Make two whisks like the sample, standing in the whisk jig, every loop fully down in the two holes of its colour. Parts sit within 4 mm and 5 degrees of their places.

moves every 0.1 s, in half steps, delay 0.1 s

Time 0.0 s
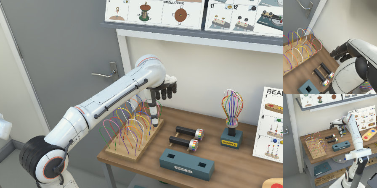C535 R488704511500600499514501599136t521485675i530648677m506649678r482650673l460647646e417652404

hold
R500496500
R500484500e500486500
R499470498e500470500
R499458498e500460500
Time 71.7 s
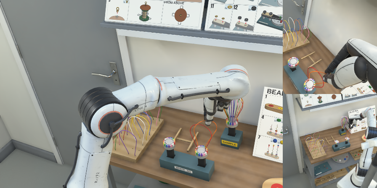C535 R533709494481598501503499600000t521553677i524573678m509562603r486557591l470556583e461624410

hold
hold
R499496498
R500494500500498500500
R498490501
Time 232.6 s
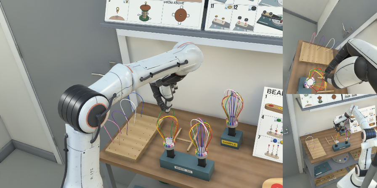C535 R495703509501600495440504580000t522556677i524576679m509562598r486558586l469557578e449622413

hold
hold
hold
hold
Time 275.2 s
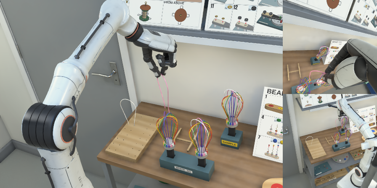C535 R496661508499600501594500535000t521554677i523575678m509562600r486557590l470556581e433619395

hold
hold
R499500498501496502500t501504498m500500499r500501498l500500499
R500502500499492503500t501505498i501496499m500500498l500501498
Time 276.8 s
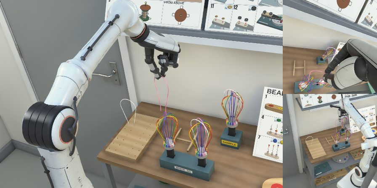C535 R495663508494600498587507549000t522555676i524575679m509562597r486558587l470557579e433619395

R499502498503500498500
R498504497
R499504498502500496500
R499502498502500496500
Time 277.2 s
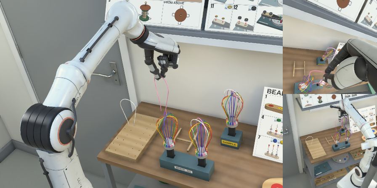C535 R495664508495600499587505549000t522555676i524575679m509562597r486558587l470557579e433619394

R499502498502500496500
R499510498
R500516500
R503516501
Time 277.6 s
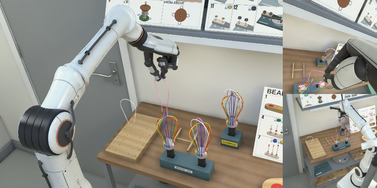C535 R495666508497600501587502549000t522555676i524575679m509562597r486558587l470557579e432619392

R503516501
R502518499
R500516500
R500516500
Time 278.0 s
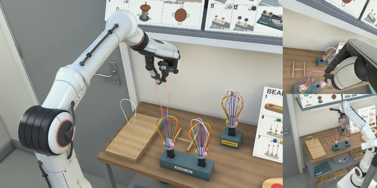C535 R496669509497600501587502549000t522555676i524575679m509562597r486558587l470557579e432619392

R500518500
R502526499500504500500
R501536497500510500500
R500550496500516500500
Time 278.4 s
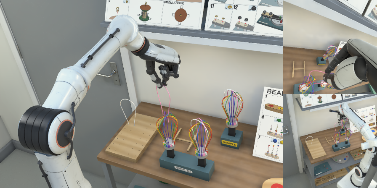C535 R496674509497600501588502548000t522555676i524575679m509562597r486558587l470557579e432619392

R500560496500522500500
R500568496500526500500
R499568494500526500500
R499562494500520500500
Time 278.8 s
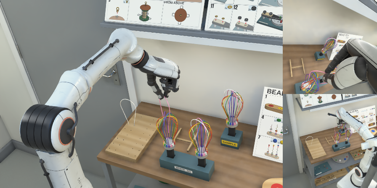C535 R496688508497600501595503532000t522555676i524575679m509562597r486558587l470557579e433619394

R500548496500514500500
R499534498
R500524500
R501516497
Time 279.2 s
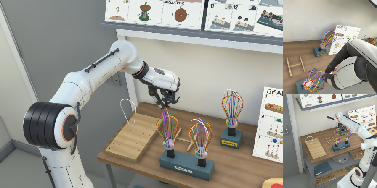C535 R495698508497600502597503523000t522555676i524575679m509562597r486558587l470557579e434619396

R501510497
hold
hold
hold
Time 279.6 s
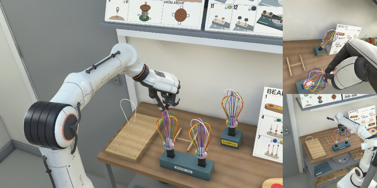C535 R496700507497600501597503523000t522555676i524575679m509562597r486558587l470557579e434619396

hold
hold
hold
hold
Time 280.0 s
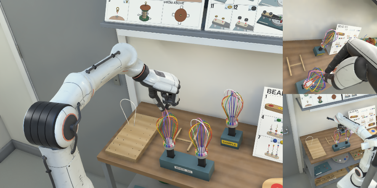C535 R495700507497600501597503523000t522555676i524575679m509562597r486558587l470557579e434619396

hold
hold
R500500500
R502502499
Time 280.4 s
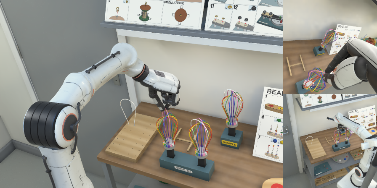C535 R496700507497600501597503523000t522555676i524575679m509562597r486558587l470557579e434619396

R503502501
hold
R503500501
R504502500
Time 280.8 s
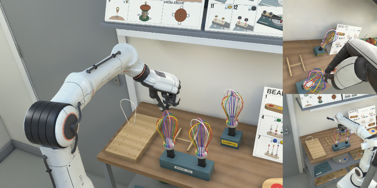C535 R496701508497600501597503523000t522555676i524575679m509562597r486558587l470557579e434619397

hold
R502502499
R500504500
R499506498
